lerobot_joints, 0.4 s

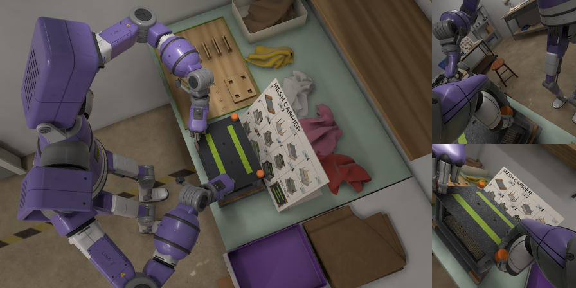R joints 66 55 -72 120 43 -57 36, 431 -120 186, -1 0 -100, 84 54 -1, 17, tips 12 31 124, 24 63 125, 6 63 125, -10 42 56. L joints 71 53 -74 109 97 -62 -56, 363 110 187, 0 0 -100, 21 98 0, 17, tips 17 -30 124, 24 -62 125, 6 -63 125, -10 -42 56. Torso joints 504. Base. Camera 454 -413 1414, -2 35 -94, 100 -8 -5
{"right_j1.pos": 66.3, "right_j2.pos": 54.5, "right_j3.pos": -72.3, "right_j4.pos": 119.7, "right_j5.pos": 43.4, "right_j6.pos": -56.7, "right_j7.pos": 35.9, "right_grip.pos": 18, "right_thumb_x.pos": 12.0, "right_thumb_y.pos": 30.8, "right_thumb_z.pos": 123.8, "right_index_x.pos": 23.8, "right_index_y.pos": 62.8, "right_index_z.pos": 124.9, "right_middle_x.pos": 6.4, "right_middle_y.pos": 63.3, "right_middle_z.pos": 125.4, "right_ring_x.pos": -9.8, "right_ring_y.pos": 41.7, "right_ring_z.pos": 56.4, "left_j1.pos": 71.1, "left_j2.pos": 53.0, "left_j3.pos": -73.9, "left_j4.pos": 109.4, "left_j5.pos": 97.1, "left_j6.pos": -62.3, "left_j7.pos": -56.2, "left_grip.pos": 18, "left_thumb_x.pos": 17.2, "left_thumb_y.pos": -29.9, "left_thumb_z.pos": 123.8, "left_index_x.pos": 23.6, "left_index_y.pos": -61.9, "left_index_z.pos": 124.7, "left_middle_x.pos": 6.4, "left_middle_y.pos": -62.7, "left_middle_z.pos": 124.5, "left_ring_x.pos": -10.1, "left_ring_y.pos": -42.4, "left_ring_z.pos": 56.3, "t1.pos": 504.5, "forward.pos": 0.0, "left.pos": 0.0, "turn_left.pos": 0.0}

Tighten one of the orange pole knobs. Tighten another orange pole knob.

{"right_j1.pos": 59.2, "right_j2.pos": 39.8, "right_j3.pos": -66.9, "right_j4.pos": 122.2, "right_j5.pos": 18.8, "right_j6.pos": -97.2, "right_j7.pos": 83.5, "right_grip.pos": 2, "right_thumb_x.pos": 21.0, "right_thumb_y.pos": 52.8, "right_thumb_z.pos": 115.8, "right_index_x.pos": 22.5, "right_index_y.pos": 53.4, "right_index_z.pos": 122.3, "right_middle_x.pos": 5.8, "right_middle_y.pos": 52.2, "right_middle_z.pos": 121.1, "right_ring_x.pos": -9.8, "right_ring_y.pos": 43.7, "right_ring_z.pos": 55.4, "left_j1.pos": 78.3, "left_j2.pos": 37.9, "left_j3.pos": -78.1, "left_j4.pos": 93.2, "left_j5.pos": 105.3, "left_j6.pos": -91.0, "left_j7.pos": -97.7, "left_grip.pos": 3, "left_thumb_x.pos": 14.4, "left_thumb_y.pos": -49.8, "left_thumb_z.pos": 116.9, "left_index_x.pos": 22.1, "left_index_y.pos": -52.7, "left_index_z.pos": 121.9, "left_middle_x.pos": 6.1, "left_middle_y.pos": -53.3, "left_middle_z.pos": 120.7, "left_ring_x.pos": -10.1, "left_ring_y.pos": -43.4, "left_ring_z.pos": 55.3, "t1.pos": 504.3, "forward.pos": -0.2, "left.pos": -0.1, "turn_left.pos": 0.0}
